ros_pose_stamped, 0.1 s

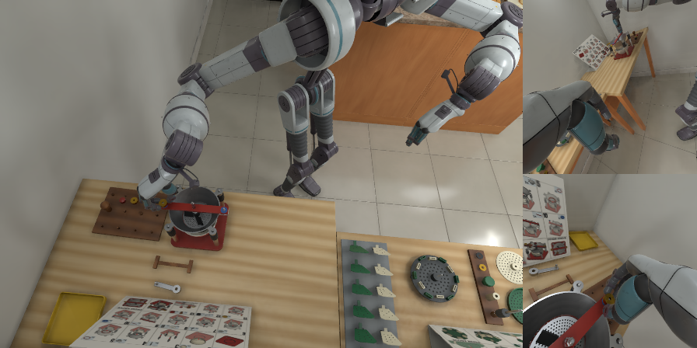R 42 -810 187, 0 0 -100, -33 -94 0, 18, tips 19 38 153, 34 78 154, 8 75 153. L 414 24 226, -2 -2 -100, 2 100 -2, 23, tips 21 -28 153, 22 -88 154, 9 -54 93. Base. Camera 552 -855 1113, -36 34 -87, 64 77 3
right_pose: {position: {x: 0.0423, y: -0.8099, z: 0.1868}, orientation: {x: 0.986, y: -0.168, z: 0.002, w: 0.002}}
right_gripper: {position: 0.0183}
right_thumb: {thumb_x: 0.0190, thumb_y: 0.0376, thumb_z: 0.1530}
right_index: {index_x: 0.0335, index_y: 0.0779, index_z: 0.1541}
right_middle: {middle_x: 0.0082, middle_y: 0.0746, middle_z: 0.1532}
left_pose: {position: {x: 0.4137, y: 0.0237, z: 0.2256}, orientation: {x: -0.010, y: -1.000, z: 0.009, w: 0.012}}
left_gripper: {position: 0.0231}
left_thumb: {thumb_x: 0.0215, thumb_y: -0.0279, thumb_z: 0.1530}
left_index: {index_x: 0.0221, index_y: -0.0885, index_z: 0.1542}
left_middle: {middle_x: 0.0086, middle_y: -0.0543, middle_z: 0.0929}
base: {forward: 0.0000, left: 0.0000, turn_left: 0.000}

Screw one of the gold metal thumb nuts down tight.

right_pose: {position: {x: 0.0441, y: -0.8104, z: 0.1868}, orientation: {x: 1.000, y: 0.028, z: -0.002, w: 0.000}}
right_gripper: {position: 0.0197}
right_thumb: {thumb_x: 0.0201, thumb_y: 0.0379, thumb_z: 0.1530}
right_index: {index_x: 0.0336, index_y: 0.0799, index_z: 0.1541}
right_middle: {middle_x: 0.0082, middle_y: 0.0766, middle_z: 0.1532}
left_pose: {position: {x: 0.4141, y: 0.0234, z: 0.2255}, orientation: {x: -0.010, y: -1.000, z: 0.009, w: 0.012}}
left_gripper: {position: 0.0233}
left_thumb: {thumb_x: 0.0213, thumb_y: -0.0276, thumb_z: 0.1531}
left_index: {index_x: 0.0218, index_y: -0.0885, index_z: 0.1542}
left_middle: {middle_x: 0.0085, middle_y: -0.0542, middle_z: 0.0926}
base: {forward: 0.0001, left: 0.0000, turn_left: 0.000}
